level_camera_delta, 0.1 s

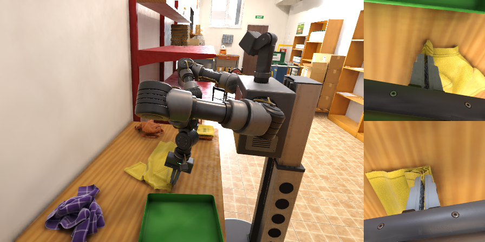R 36 567 1169, -23 97 3, 96 23 -12, 4. L -12 569 770, -23 97 3, -96 -23 12, 3. Base. Camera 1414, 2 36 93, 100 -4 0

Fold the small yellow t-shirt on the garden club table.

R516516498500500498497 L515515499500500498497 B500500500
